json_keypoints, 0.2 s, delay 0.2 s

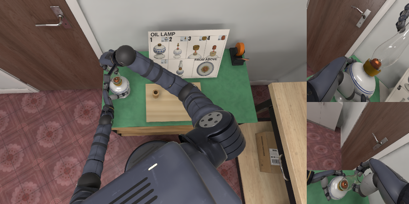R 557 -135 996, 0 0 -100, 93 36 0, 27, tips 14 25 124, 23 67 125, 6 68 125, -10 43 56, -22 42 51. L 556 -131 807, 21 -94 -26, -98 -21 0, 96, tips 16 16 119, 22 -106 124, 5 -107 124, -12 -106 122, -28 -104 103. Base. Camera 132 -56 1753, 23 -18 -96, -61 -79 0
{"right": {"points": [557.1, -135.2, 1115.7, 535.2, -143.3, 995.7, 579.4, -126.2, 995.8], "thumb": [14.4, 25.1, 123.9], "index": [23.4, 66.8, 125.1], "middle": [5.8, 68.2, 124.8], "ring": [-10.2, 42.9, 56.0], "little": [-22.0, 42.0, 50.8]}, "left": {"points": [531.6, -17.5, 838.6, 499.5, -143.1, 807.5, 612.8, -118.4, 807.2], "thumb": [16.1, 16.4, 119.3], "index": [22.1, -105.7, 123.6], "middle": [4.7, -107.0, 123.8], "ring": [-12.4, -105.6, 121.6], "little": [-28.4, -103.6, 102.7]}, "base": [0.0, 0.0, 0.000]}

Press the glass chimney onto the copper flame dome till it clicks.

{"right": {"points": [557.1, -135.1, 1108.9, 542.2, -140.5, 988.8, 572.5, -128.7, 988.9], "thumb": [15.5, 45.1, 118.4], "index": [22.2, 57.2, 122.6], "middle": [5.7, 58.1, 120.8], "ring": [-10.6, 42.4, 55.8], "little": [-21.6, 42.0, 50.7]}, "left": {"points": [531.9, -18.0, 837.7, 501.4, -143.3, 806.5, 611.8, -119.1, 806.4], "thumb": [14.0, 11.9, 120.5], "index": [21.0, -95.7, 126.6], "middle": [5.1, -104.4, 124.2], "ring": [-12.4, -105.6, 121.5], "little": [-28.0, -104.1, 102.2]}, "base": [0.0, -0.1, 0.000]}
